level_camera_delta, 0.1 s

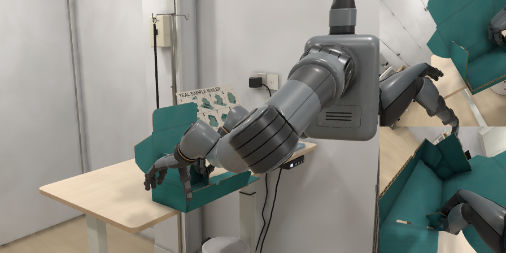R 41 457 1379, -15 94 31, -91 -2 -40, 0, tips 15 39 122, 24 52 124, 6 52 123, -13 52 119. L -62 412 1105, -5 98 18, 78 15 -61, 96, tips 17 13 122, 29 -106 123, 6 -107 125, -18 -107 121. Base. Camera 1392, -1 21 98, 100 3 0

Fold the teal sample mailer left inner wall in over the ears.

R502512500499500498500t507532483i498478488m500492496r500498499 L518505523515496519499t500501500i500500500m500500500r500501500 B500500500
